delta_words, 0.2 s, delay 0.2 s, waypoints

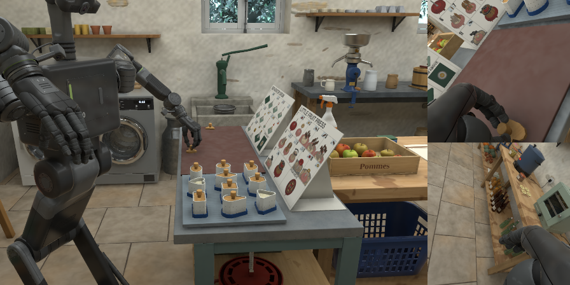R -279 224 629, 0 100 0, 89 0 -45, 96, tips 15 -12 123, 21 106 124, 4 106 125, -13 107 122, -28 104 102. L -105 542 1589, 0 100 0, -91 0 42, 13, tips 15 -33 125, 24 -61 126, 7 -61 126, -10 -40 66, -22 -39 60. Base. Camera 587, 0 32 95, 100 0 0

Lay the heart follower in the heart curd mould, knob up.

R right 0 L down 5 tipaway 0 close 13t502487495i499507497m499506497r500500497l501500497 B500500500
